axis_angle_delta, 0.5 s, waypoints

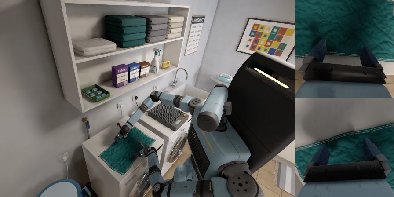R 623 -474 60, 30 -30 -91, -71 -71 0, 94. L 442 -314 59, 54 -56 -63, -71 -70 0, 94. Camera 528 571 1203, -11 -83 -55, -99 8 8

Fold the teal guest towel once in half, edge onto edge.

right position: 0.5 -0.3 -4.1; rotation: 0.61 0.79 0.06 1.1
left position: 0.5 -0.6 -3.6; rotation: -0.75 -0.60 -0.27 0.9
